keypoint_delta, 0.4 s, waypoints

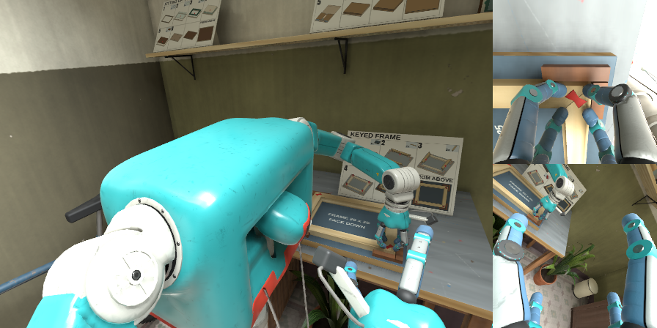R 172 264 212, 64 24 72, 76 -7 -65, 126, tips 0 -73 123, 72 0 123, 0 72 123, -72 0 123. L 395 558 629, 0 100 0, 26 0 -97, 29, tips 0 21 123, 22 0 123, 0 -21 123, -22 0 123. Base. Camera 620, -3 39 92, 100 8 0

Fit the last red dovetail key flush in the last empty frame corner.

L500499500497499512504499487t500492500i493500500m500507500r506500500
